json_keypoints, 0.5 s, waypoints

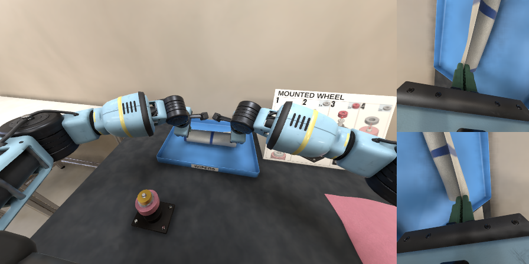R 668 -57 949, 61 1 -79, 79 0 61, 2. L 668 148 948, 61 -1 -79, -79 0 -61, 2. Base. Camera 201 16 1316, 77 14 -63, 18 -98 0
{"right": {"points": [594.3, -58.2, 1044.0, 659.0, -57.0, 942.4, 676.6, -57.0, 956.0]}, "left": {"points": [594.9, 150.0, 1042.7, 659.1, 148.3, 940.8, 676.8, 148.2, 954.3]}, "base": [0.0, 0.0, 0.000]}

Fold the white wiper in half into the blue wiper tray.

{"right": {"points": [548.8, -58.5, 1007.3, 607.1, -57.8, 901.9, 623.7, -57.8, 913.0]}, "left": {"points": [549.3, 150.0, 1007.2, 607.0, 149.1, 901.5, 623.7, 149.0, 912.5]}, "base": [0.1, 0.1, 0.000]}
